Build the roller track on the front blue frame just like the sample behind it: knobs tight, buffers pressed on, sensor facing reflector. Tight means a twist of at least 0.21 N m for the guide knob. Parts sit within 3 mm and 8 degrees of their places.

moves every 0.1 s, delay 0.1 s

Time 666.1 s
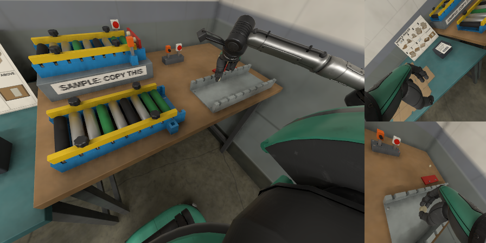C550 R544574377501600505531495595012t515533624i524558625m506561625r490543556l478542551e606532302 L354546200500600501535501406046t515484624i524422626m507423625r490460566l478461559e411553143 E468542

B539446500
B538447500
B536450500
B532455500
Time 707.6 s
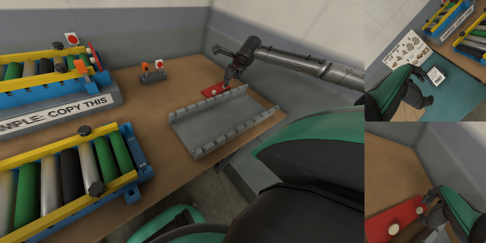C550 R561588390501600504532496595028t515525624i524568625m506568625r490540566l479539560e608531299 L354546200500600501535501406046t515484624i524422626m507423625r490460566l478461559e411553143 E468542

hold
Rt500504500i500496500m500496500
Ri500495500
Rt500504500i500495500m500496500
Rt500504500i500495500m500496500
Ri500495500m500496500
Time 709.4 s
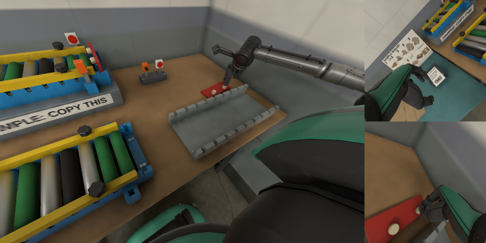C550 R561588390501600504531496595000t515540624i524550625m506551625r490540566l479539560e608531299 L354546200500600501535501406046t515484624i524422626m507423625r490460566l478461559e411553143 E468542

Rt501514495i498493497m499493496l501500497
R501501501r500500497
R501502502r500500497l501501497
R500502502
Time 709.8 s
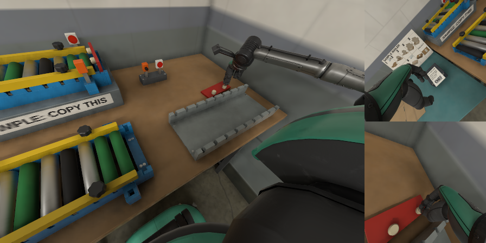C550 R562588390501600504532496595000t515543624i524549625m506549624r490540562l479539557e608531299 L354546200500600501535501406046t515484624i524422626m507423625r490460566l478461559e411553143 E468542

R500502501r500500497l500500498
R500502500r500501497l500500498
R500502500l500500498
R500501501r500501498l500501498
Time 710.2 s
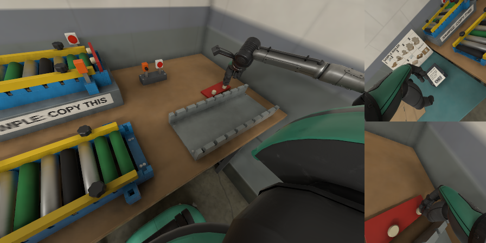C550 R562589391501600504531496595000t515543624i524549625m506549624r490540559l479540553e607531299 L354546200500600501535501406046t515484624i524422626m507423625r490460566l478461559e411553143 E468542

R500501501r500501498
R500502501l500501499
R500502500r500501499l500501499
R500503500r499501499
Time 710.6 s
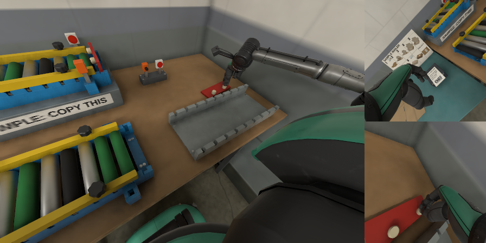C550 R562590391501600504531496595000t515543624i524549625m506549624r490541557l478541552e607532300 L354546200500600501535501406046t515484624i524422626m507423625r490460566l478461559e411553143 E468542

Rr499501499
R500504500r500501499
R500505500
hold
R501506501500500500500
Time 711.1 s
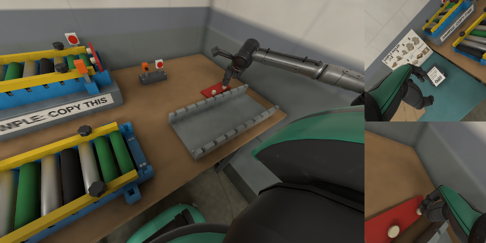C550 R562590391501600504531495595000t515544623i524550625m506549625r490543556l478542551e607532300 L354546200500600501535501406046t515484624i524422626m507423625r490460566l478461559e411554143 E468542

R501507501
R501508501
R501509501
R501510501
R501511501
R501512501
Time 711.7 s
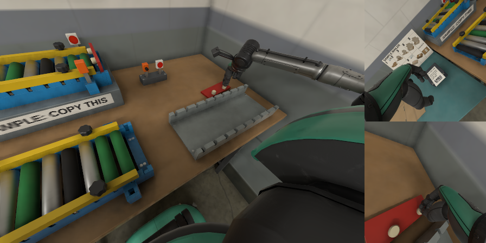C550 R562590392501600505531495595000t515544623i524550625m506550625r490543556l478542551e608532300 L354547200500600501535501406046t515484624i524422626m507423625r490460566l478461559e411554144 E468542

R501513501
R501514501
R501515501
R501516501
R501503503500500500500
R501503502499500500500
R500503502
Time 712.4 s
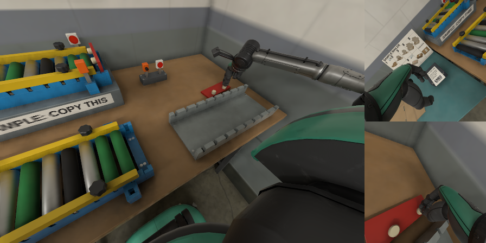C550 R562590391501600505531495595000t515544623i524550625m506550625r490543556l478542551e608532300 L354547200500600501535501406046t515484624i524422626m507423625r490460566l478461559e411553143 E468542

hold
L500500500
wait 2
R500502500t501507497i498497498m500497498r500500501l500500501
Rt501496500i501506500m500507500r500498503l501499503
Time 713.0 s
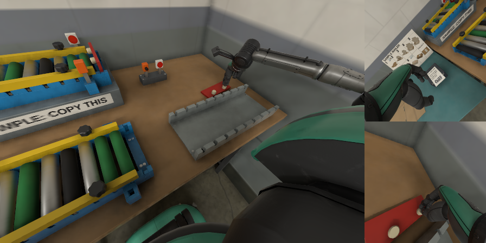C550 R562590391501600505531495595000t515544623i524550625m506550625r490543556l478542551e607532300 L354546200500600501535501406046t515484624i524422626m507423625r490460566l478461559e411554143 E468542

R500501500t500484501i502516501m500512500r500498506l501498507
R500500500t500481502i501514501m500516501r500497506
R500499500t500479502i499513500m500514501r500499507
Rt500489501l500500502
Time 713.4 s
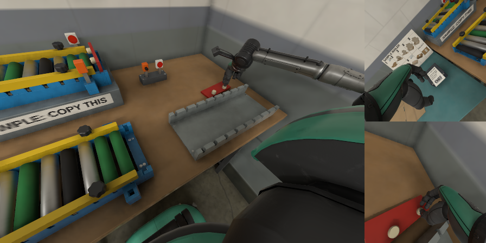C550 R562590391501600505531495595014t515533624i525563626m506561625r490540562l479540557e607531299 L354546200500600501535501406046t515484624i524422626m507423625r490460566l478461559e411553143 E468542

Rt500497500r500500502
Rt500501500r500501501l500500501
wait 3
R500501499
hold
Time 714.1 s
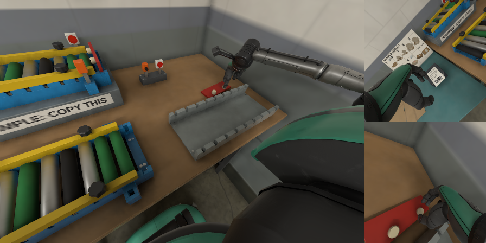C550 R562590391501600505531495595030t515524625i524569625m506570625r490540566l479540559e607531299 L354546200500600501535501406046t515484624i524422626m507423625r490460566l478461559e411553143 E468542

R500502499499500499500
R500503500
R500504500
R500504499
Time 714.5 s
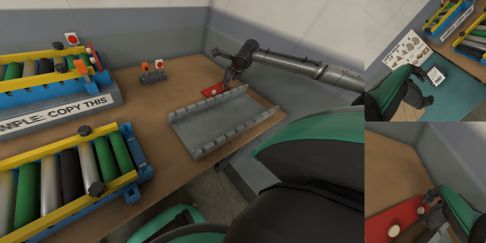C550 R562591391502600504531496595030t515524625i524569625m506570625r490540566l479540559e607532300 L353546200500600501535501406046t515484624i524422626m507423625r490460566l478461559e411553143 E468542

R500503499
R500503499
R500503498
hold
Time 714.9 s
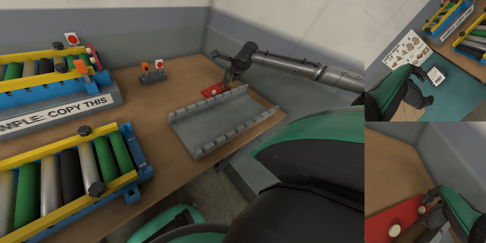C550 R562592390502600504531496595030t515524625i524569625m506570625r490540566l479540559e607532300 L353546200500600501535501406046t515484624i524422626m507423625r490460566l478461559e411553143 E468542

hold
Rt500501500m500499500
Rt500506500i500495500m500495500
hold
Rt500505500i500495500m500495500
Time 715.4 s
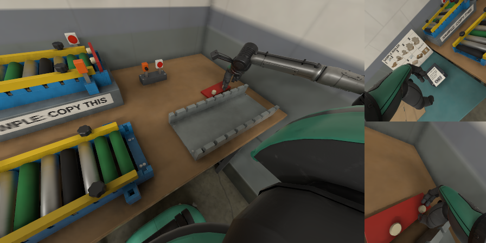C550 R562593390502600504531496595025t515527625i524567625m506567625r490540566l479540559e607532299 L353546200500600501535501406046t515484624i524422626m507423625r490460566l478461559e411553143 E468542

Rt500505500i500495500m500495500
Ri500495500m500495500
Ri500495500m500495500
Rt500501500i500499500m500499500
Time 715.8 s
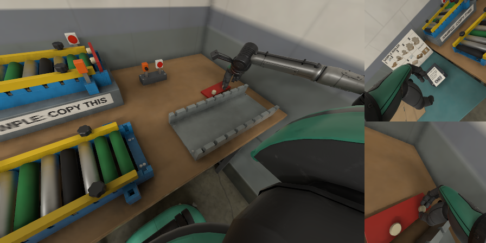C550 R562593390502600504531496595015t515531625i524562626m506561626r490540566l479540559e607532299 L353546200500600501535501406046t515484624i524422626m507423625r490460566l478461559e411553143 E468542

Rt500507498i499497499m500498499r500500499
Rt501513496i499494498m500496497r500500497l500500498
Rt501516495i499492497m500494497
Rm500494497r500500497l501500497
Ri498492497m500493497r500500497
Rl501501498
Rr500500497l500500498
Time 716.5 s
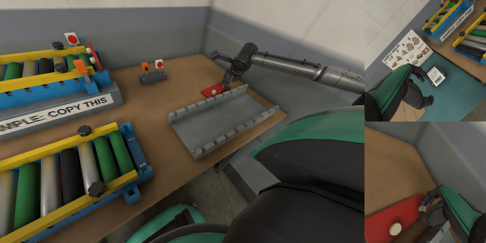C550 R562593390502600504531496595013t515533624i524561625m507560625r491540561l479540556e607532299 L353546200500600501535501406046t515484624i524422626m507423625r490460566l478461559e411553143 E468542

hold
Rr500500497l500500498
hold
R500499499r499501498l500501498
hold
R500498500
R500497500t502515496m499494498r500501499l500501499
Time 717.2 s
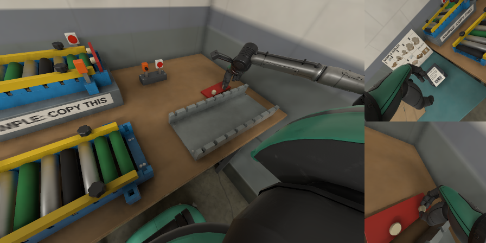C550 R562593390502600504531496595013t515533624i524561625m507560625r490541558l479541552e607532299 L353546200500600501535501406046t515484624i524422626m507423625r490460566l478461559e411553143 E468542

R500497500
hold
R500498500t502515495r500501499
hold
hold
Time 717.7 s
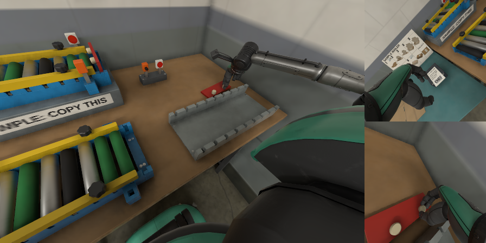C550 R562592390502600504531496595013t515533625i524561625m506560625r490542557l478542551e607532299 L353546200500600501535501406046t515484624i524422626m507423625r490460566l478461559e411553143 E468542

hold
hold
R500499500
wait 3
R500500500
R500501500
hold
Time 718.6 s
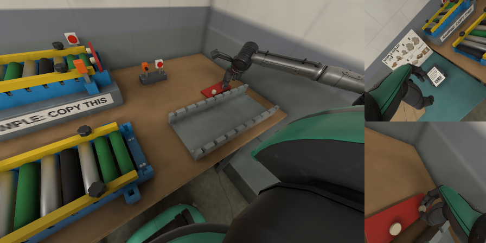C550 R561592390502600504531496595013t515533624i524561625m506560625r490542556l478542551e607532299 L353546200500600501535501406046t515484624i524422626m507423625r490460566l478461559e411553143 E468542

R500501499
hold
hold
hold
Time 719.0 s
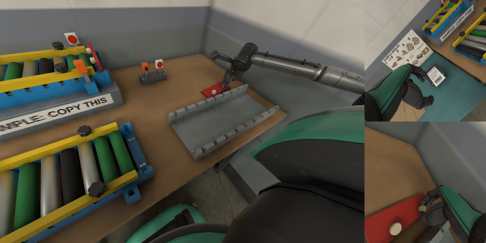C550 R561593390502600504531496595013t515533624i524562625m506560625r490542556l478542551e607532299 L353546200500600501535501406046t515484624i524422626m507423625r490460566l478461559e411553143 E468542

hold
Lt500501500i499499500m500499500
Lt500507501i499492501m500495501r500501505l501500501
Lt500517501i498485501m499486501r499498526l502503514
Lt500522500i498477499m498478501r497473550l499490539
Lt500521497i498480497m498478499r496443548l493457546
Lt500513497m498484498r498442527l491437528
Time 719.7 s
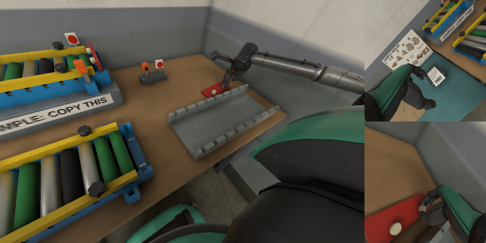C550 R562593390502600504531496595013t515533624i524562625m506560625r490542556l478542551e607532299 L353546200500600501535501406077t515500626i523406627m506409627r489457595l480464577e411553143 E468542

Lm499492499r500459505l495450505
Ll499476494
Lr500492499l500490495
Rt502510497i499494498m500495498 L500499501t500491502i500502500m500504500r500502499l500504502
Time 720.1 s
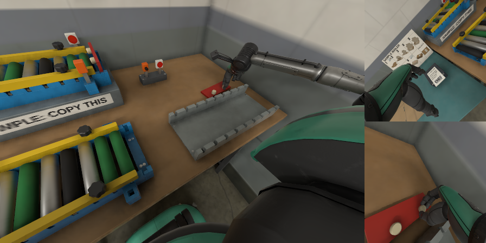C550 R562593390502600504531496595013t515533624i524562625m506560625r490542556l478542551e607532299 L353546200500600501535501406096t515512623i521397625m504393625r487396622l472403606e411553143 E468542

Rt501503499i500498499m500499499 L502498505499503502500t500485502i500508500m500510500r500509499l500510504
Rt500499500i500501500m500501500 L504497511497506504500t500483501i500509500m500512500r500511500l500510504
Rt500499500i500501500m500501500 L507495517496508505500t500488500i500507499m500512500r500512500l500510502
R500499500t500498500i500502500m500502500 L508493521496510507500t500489500i500509499m500512500r500512500l500511500
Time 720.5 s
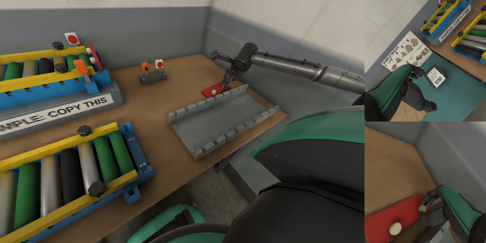C550 R562593390502600504531496595015t515532624i524563625m506561625r490542556l478542551e607532299 L354546202497600499531500405080t515499625i521406626m504402625r487403621l472410609e410553143 E468542

R500497500t500498500i500502500m500503500 L509493524495511508500t500488500i500511500m500512500r500512500l500507500
R500494500t500494500i500506500m500507500r500499502l500499501 L510493525495512508500t500493500i500512500m500512500r500512500l500505500
R500491500t500489500i500511500m500511500r500499504 L511493526495513509500t500496500i500511500m500511500r500505500l500503500
R500490500t500485500i500515500m500514500l501498505 L511493527495513509500t500498500i500505500m500505500r500505500
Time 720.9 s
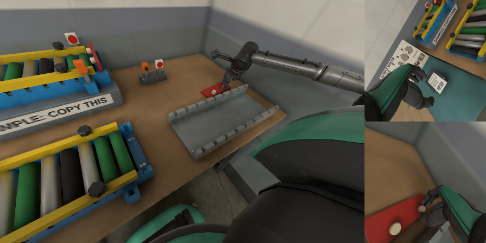C550 R561592390502600504531496595022t515529625i524566626m506565625r490542557l478541552e608531299 L358543212485599493515495401053t515485624i521418626m504417625r487418622l472420609e406549145 E468542

R500491500t500483500i500516500m500516500r500499506l500499504 L511493527494512508500t500497500i500503500m500504500r500504500e486490511
R500492500t500483500i500517500m500517500l500499503 L511493526494512508500t500500499m500501500
R500494500500499500500t500486500i500512500m500514500r500499505l500500502 L512494526495513509500t500493499i500505499m500503499
R499496500500497500500r500500502 L513496526495513509500t500499500i500501500m500501500
